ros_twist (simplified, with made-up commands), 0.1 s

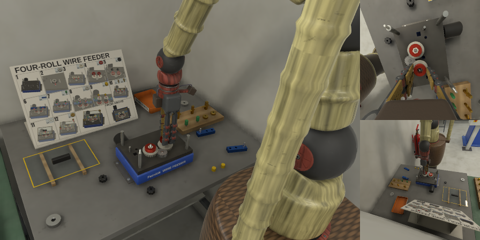R 497 77 117, -1 0 -100, 100 -5 -1, 37. Base. Camera -198 441 726, 71 -42 -57, -46 -88 8

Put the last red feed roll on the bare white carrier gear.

twist: {linear: {x: -0.002, y: -0.002, z: -0.019}, angular: {x: 0.00, y: 0.00, z: 0.00}}
gripper: {position: 0.028}
cmd_vel: {linear: {x: 0.000, y: 0.000}, angular: {z: 0.00}}
